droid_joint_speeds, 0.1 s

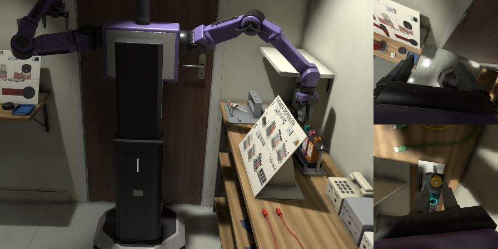R joints 40 132 57 75 -6 -53 74, -119 -755 160, -4 -6 -100, 37 -93 4, 30. L joints 106 123 126 138 -20 -138 -102, 257 449 451, 41 14 -90, 20 -98 -7, 94. Torso joints 825. Base. Camera -1715 -137 828, 91 -5 -41, -3 -100 5

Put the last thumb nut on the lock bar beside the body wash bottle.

[-0.28, 0.25, -0.01, 0.51, -0.57, 0.87, -0.49, 0.68, -0.01, -0.01, 0.01, 0.00, 0.01, 0.00, 0.01, 0.00, 0.000, 0.000, 0.000, 0.00]
